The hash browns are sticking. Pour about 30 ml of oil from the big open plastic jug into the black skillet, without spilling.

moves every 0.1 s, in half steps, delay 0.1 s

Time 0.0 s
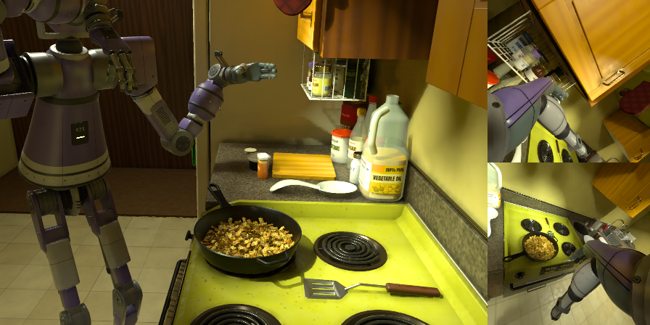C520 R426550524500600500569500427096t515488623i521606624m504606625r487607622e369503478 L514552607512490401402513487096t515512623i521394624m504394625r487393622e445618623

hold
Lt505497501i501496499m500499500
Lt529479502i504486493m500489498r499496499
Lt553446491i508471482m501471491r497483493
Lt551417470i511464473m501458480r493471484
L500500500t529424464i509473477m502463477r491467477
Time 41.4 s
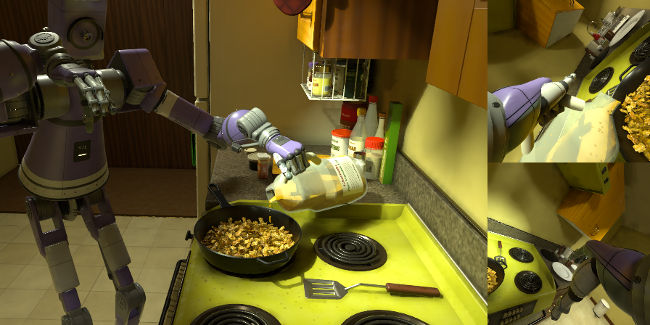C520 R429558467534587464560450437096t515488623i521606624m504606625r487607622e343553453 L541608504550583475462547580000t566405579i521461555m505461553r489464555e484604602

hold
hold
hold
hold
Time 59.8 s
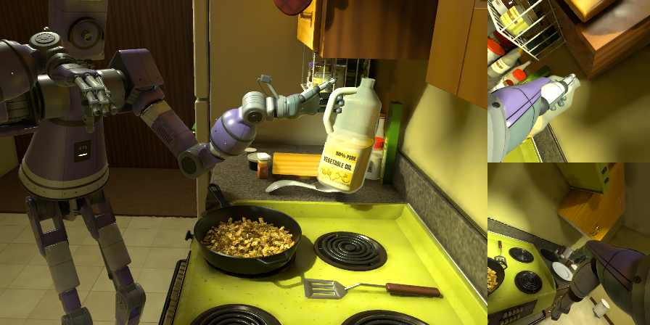C520 R429558467534587464560450437096t515488623i521606624m504606625r487607622e343553453 L565561527578495438438500422000t565404579i520416604m507420611r487422606e468617568

Li505525491m491472499r498493501
Lm490472499
hold
Lm489472499
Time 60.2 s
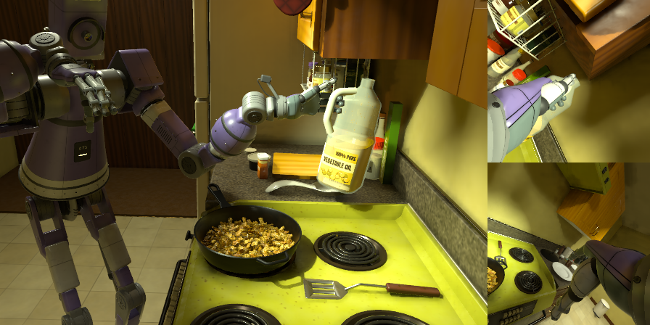C520 R429558467534587464560450437096t515488623i521606624m504606625r487607622e343553453 L565561527578495438438500422000t565404579i520416604m506420611r486422606e468617568

hold
hold
hold
Lm489472498
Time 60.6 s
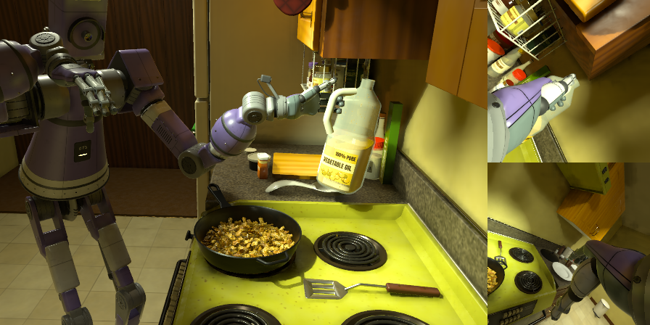C520 R429558467534587464560450437096t515488623i521606624m504606625r487607622e343553453 L565561527578495438438500422000t565404579i519415604m505419611r486422606e468617568

Lr500493502
hold
hold
Lr501494501
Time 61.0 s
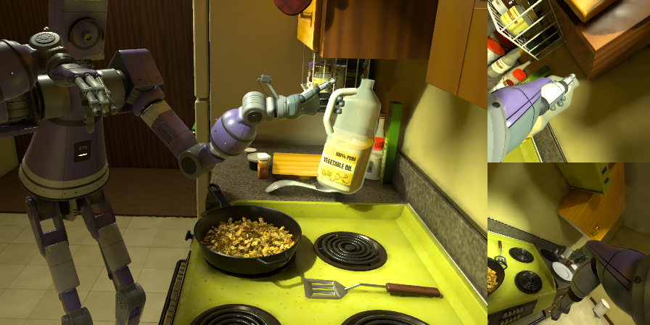C520 R429558467534587464560450437096t515488623i521606624m504606625r487607622e343553453 L565561527578495438438500422000t565404579i519415604m505419611r486421607e468617568

hold
Lm489473499r501495500
hold
Lm489472499r500496500
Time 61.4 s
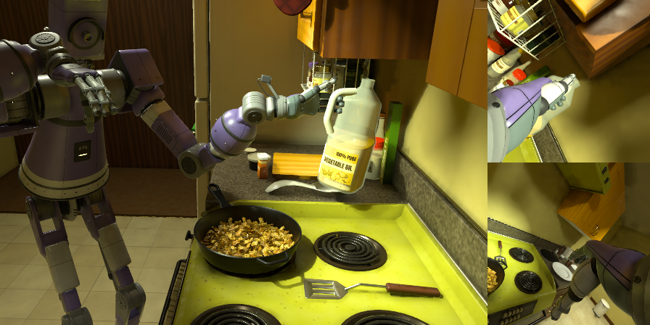C520 R429558467534587464560450437096t515488623i521606624m504606625r487607622e343553453 L565561527578495438438500422000t565404579i519415604m504419611r487420607e468617568

Lr500496500
Lm490472499
Lr500497500
hold
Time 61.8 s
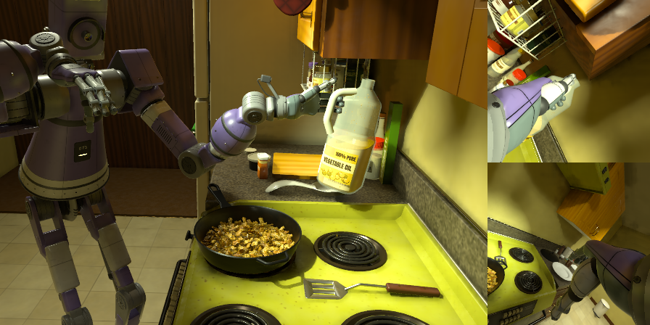C520 R429558467534587464560450437096t515488623i521606624m504606625r487607622e343553453 L565561527578495438438500422000t565404579i519415604m504419611r487421606e468617568

hold
hold
Lr500497500
Lm491472499
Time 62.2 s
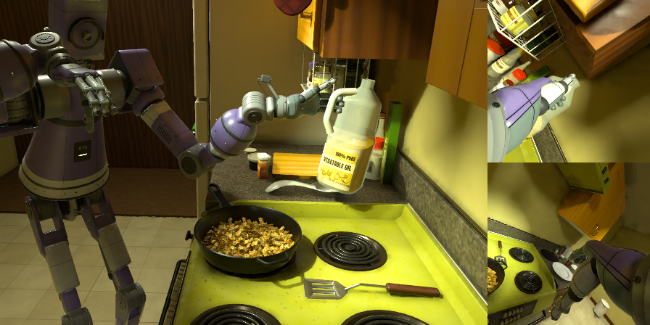C520 R429558467534587464560450437096t515488623i521606624m504606625r487607622e343553453 L565561527578495438438500422000t565404579i519415604m504419611r487421606e468617568

Lm491471499r500498500
hold
hold
hold
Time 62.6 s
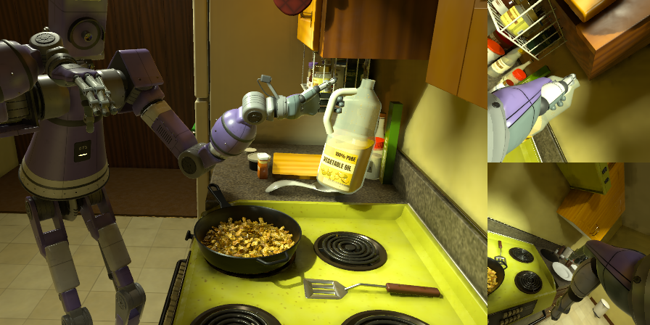C520 R429558467534587464560450437096t515488623i521606624m504606625r487607622e343553453 L565561527578495438438500422000t565404579i519415604m504419611r487421606e468617568

hold
Lr500498501
Lm492471499r500499501
hold
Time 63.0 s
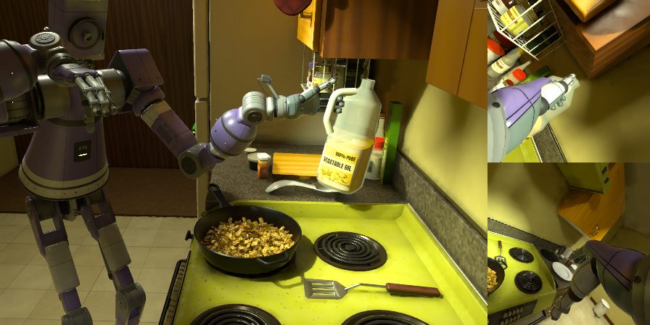C520 R429558467534587464560450437096t515488623i521606624m504606625r487607622e343553453 L565561527578495438438500422000t565404579i519415604m504419611r487421606e468617568

hold
Lr500499500
hold
hold
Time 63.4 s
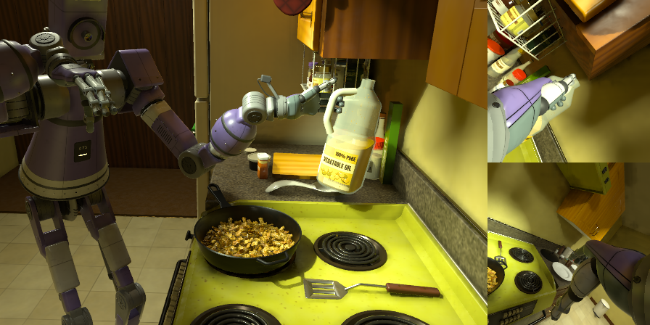C520 R429558467534587464560450437096t515488623i521606624m504606625r487607622e343553453 L565561527578495438438500422000t565404579i519415604m504419611r487421606e468617568

Lm492470499
hold
Lm493470499
hold
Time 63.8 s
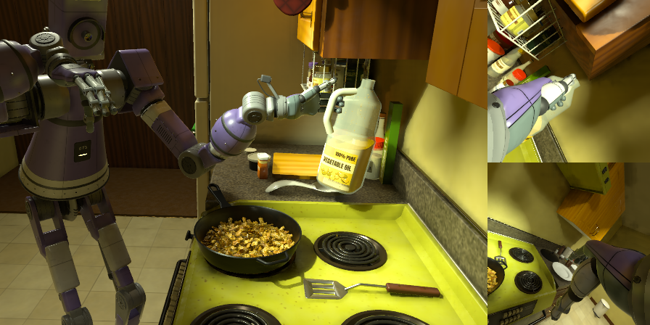C520 R429558467534587464560450437096t515488623i521606624m504606625r487607622e343553453 L565561527578495438438500422000t565404579i519415604m504419611r487421606e468617568

hold
hold
Lr499500500
hold
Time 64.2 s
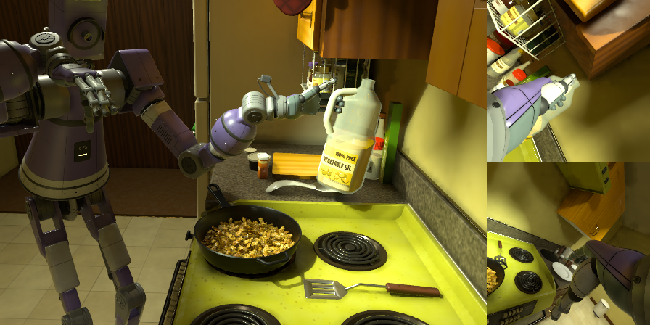C520 R429558467534587464560450437096t515488623i521606624m504606625r487607622e343553453 L565561527578495438438500422000t565404579i519415604m505419611r487421606e468617568

hold
hold
Lr500499500
Lm494470500
